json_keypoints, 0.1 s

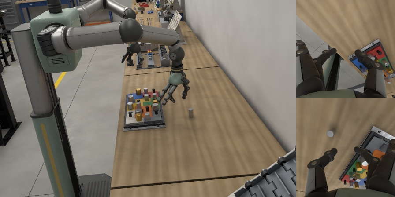R 614 -148 115, -1 0 -100, -89 -45 1, 43, tips 0 -32 145, 23 102 129, 0 30 147, -23 102 129. L 409 316 164, 0 0 -100, 72 -70 0, 48, tips 0 34 145, 23 -101 131, 0 -32 146, -23 -102 129. Base. Camera 444 -1515 772, 1 91 -42, 99 -5 -9
{"right": {"points": [614.8, -147.9, 234.5, 642.2, -134.1, 114.3, 585.5, -162.5, 114.8], "thumb": [0.0, -31.6, 145.0], "index": [23.0, 102.3, 129.3], "middle": [0.0, 29.5, 146.8], "ring": [-23.0, 102.5, 128.9]}, "left": {"points": [408.6, 315.8, 283.8, 433.0, 292.4, 163.8, 384.5, 339.5, 163.8], "thumb": [0.0, 33.6, 145.1], "index": [23.0, -100.6, 131.0], "middle": [0.0, -31.7, 146.5], "ring": [-23.0, -102.4, 128.9]}, "base": [0.0, 0.0, 0.000]}

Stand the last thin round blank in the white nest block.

{"right": {"points": [652.4, -149.8, 226.6, 681.4, -137.5, 106.6, 623.4, -163.4, 106.7], "thumb": [0.0, -32.0, 144.7], "index": [23.0, 101.9, 129.8], "middle": [0.0, 29.6, 146.8], "ring": [-23.0, 102.5, 128.8]}, "left": {"points": [408.8, 315.9, 283.7, 433.3, 292.3, 163.7, 384.6, 339.7, 163.7], "thumb": [0.0, 33.5, 145.2], "index": [23.0, -103.6, 128.0], "middle": [0.0, -31.6, 146.4], "ring": [-23.0, -102.5, 128.8]}}
